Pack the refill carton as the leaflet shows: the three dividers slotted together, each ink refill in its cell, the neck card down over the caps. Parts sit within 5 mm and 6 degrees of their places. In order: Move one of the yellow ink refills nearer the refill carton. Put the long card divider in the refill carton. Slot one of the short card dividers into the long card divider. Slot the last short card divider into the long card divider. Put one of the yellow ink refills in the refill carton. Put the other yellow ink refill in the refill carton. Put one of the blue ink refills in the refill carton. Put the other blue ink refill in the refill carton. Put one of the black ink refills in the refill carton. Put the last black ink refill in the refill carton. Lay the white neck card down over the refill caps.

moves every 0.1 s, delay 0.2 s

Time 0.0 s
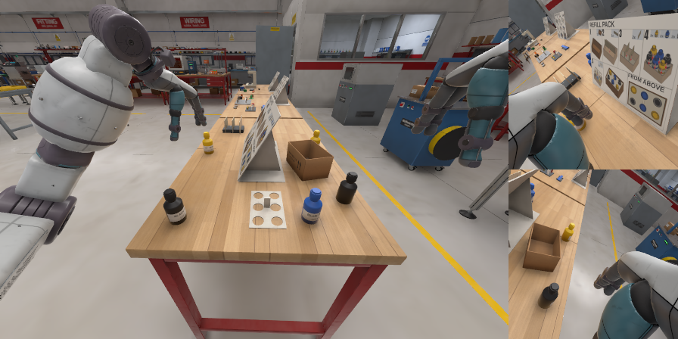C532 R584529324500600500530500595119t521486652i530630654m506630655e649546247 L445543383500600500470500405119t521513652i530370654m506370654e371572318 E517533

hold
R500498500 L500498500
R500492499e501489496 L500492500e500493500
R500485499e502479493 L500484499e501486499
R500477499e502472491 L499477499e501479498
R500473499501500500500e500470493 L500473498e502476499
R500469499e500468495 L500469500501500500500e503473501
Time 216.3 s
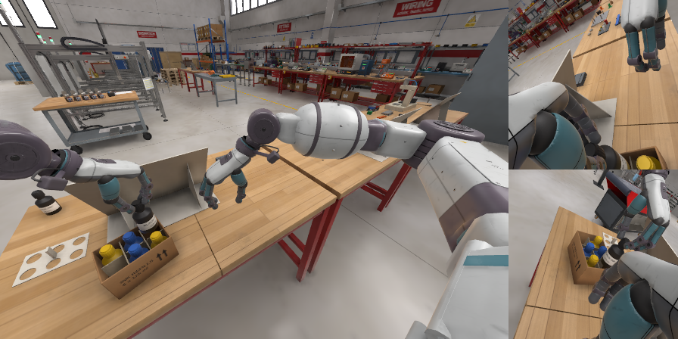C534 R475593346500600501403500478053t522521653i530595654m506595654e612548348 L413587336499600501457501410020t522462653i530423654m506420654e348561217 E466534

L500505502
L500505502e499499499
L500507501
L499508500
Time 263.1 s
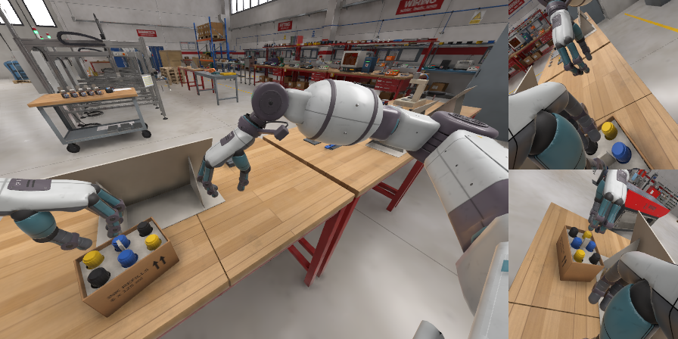C534 R478577342500600500403500478053t522521653i530595654m506595654e613543346 L413576302504600505427506432028t521466653i530418655m506418654e343532180 E466534

L476495471500492500500t501504500i500496500m500496500e505502457
L475495471499492500500t500501500i500498500m500499500e506503457
L476496470499493500500t500505500i500495500m500496500e508503458
L477494471500493500500t500502500i500499500m500499500
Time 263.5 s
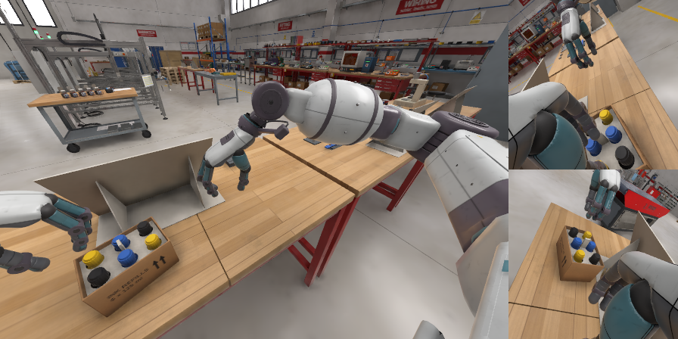C534 R478577342500600500403500478053t522521653i530595654m506595654e613543346 L404574291504600506434507425035t522470653i530414655m506414654e345532163 E466534

L481496474500494500500t500504500i500496500m500496500
L485497480499495500500t500501500i500499500m500498500
L488499487499497500500t500504500i500496500m500495500
L491499493499498500500t500507500i500493500m500493500
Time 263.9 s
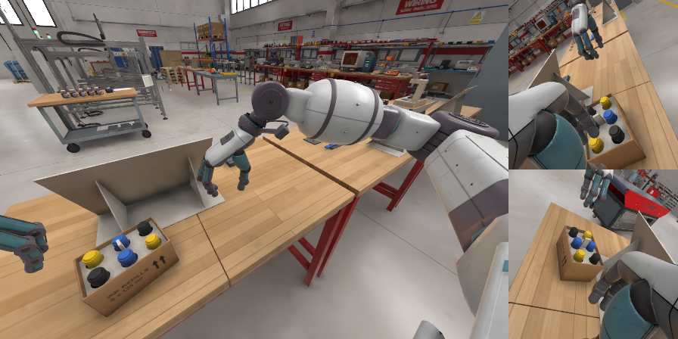C534 R478576342500600501403500478053t522521653i530595654m506595654e613543346 L395572280504600506441507419042t521473653i530411655m506411654e349534148 E466534

Lt500510500i499490500m500491500
Lt500511500i499489500m500490500
Lt500510500i500491500m500491500
hold
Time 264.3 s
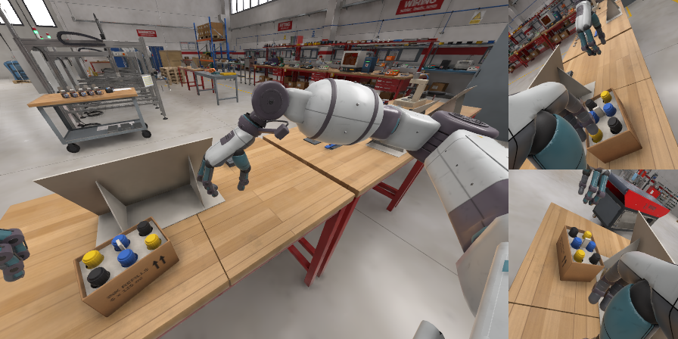C534 R478576342500600501403500478053t522521653i530595654m506595654e613543346 L392571277504600505443507418059t521481653i530402655m505402654e349534146 E466534

hold
hold
hold
hold
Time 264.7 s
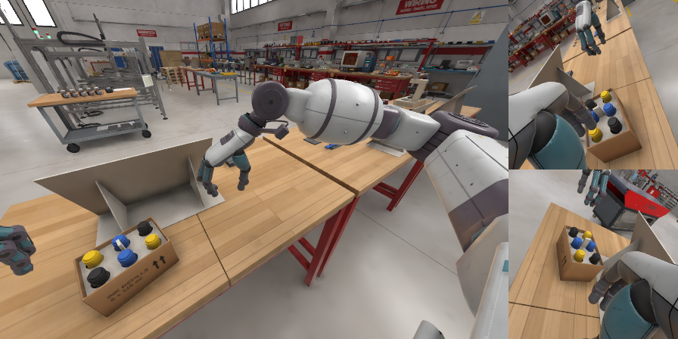C534 R478576342500600501403500478053t522521653i530595654m506595654e613543346 L392571277504600505443506418074t521489653i530395655m505395654e349534146 E466534

hold
hold
hold
hold
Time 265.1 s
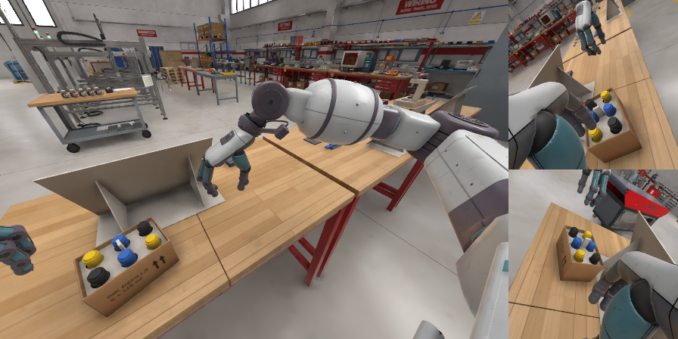C534 R478576342500600501403500478053t522521653i530595654m506595654e613543346 L392571277504600505443506418074t521489653i530395655m505395654e349534146 E466534

hold
hold
hold
hold
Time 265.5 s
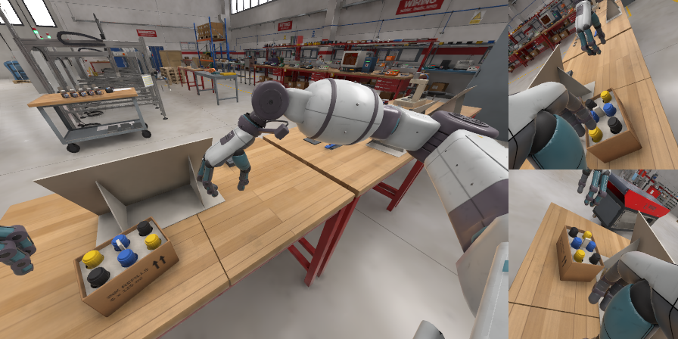C534 R478576342500600501403500478053t522521653i530595654m506595654e613543346 L392571277504600505443506418074t521489653i530395655m505395654e349534146 E466534

done
